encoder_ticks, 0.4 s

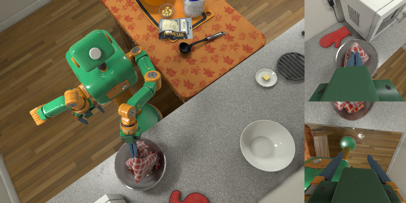R joints 157 45 -100 103 -33 114 -113, 224 -164 316, -1 0 -100, 0 -100 0, 80. L joints 111 -4 -74 62 81 -79 34, 471 -110 276, 51 -38 -77, -58 -82 2, 4. Torso joints 844. Camera 734 -13 1334, -37 9 -93, 56 81 -14
3830,2556,909,3222,1671,3342,761,80,3305,2003,1209,2749,2964,1152,2433,4,844

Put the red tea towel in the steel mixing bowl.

3830,2557,909,3222,1671,3342,761,80,3209,1999,1127,2777,2939,1207,2457,5,844
